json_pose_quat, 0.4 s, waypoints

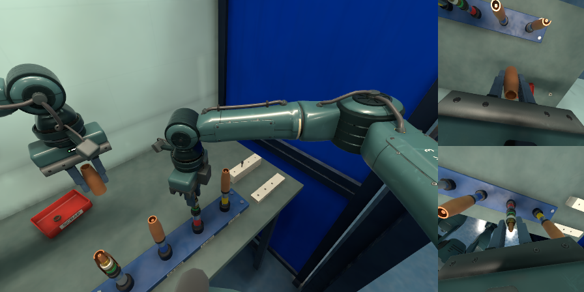R 423 21 179, 0 0 -100, 92 -40 0, 23. L 423 227 267, 1 0 -100, -58 82 -1, 27. Base. Camera 114 -9 598, 77 -9 -64, -11 -99 0
{"right": {"position": [0.423, 0.021, 0.179], "rotation": [0.000, 0.837, 0.547, 0.000], "gripper": 0.023}, "left": {"position": [0.423, 0.227, 0.267], "rotation": [0.004, -0.302, 0.953, -0.002], "gripper": 0.027}, "base": [0.000, 0.000, 0.000]}

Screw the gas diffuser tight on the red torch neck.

{"right": {"rotation": [0.000, 0.838, 0.546, 0.000], "gripper": 0.006}, "left": {"position": [0.423, 0.227, 0.268], "gripper": 0.014}}
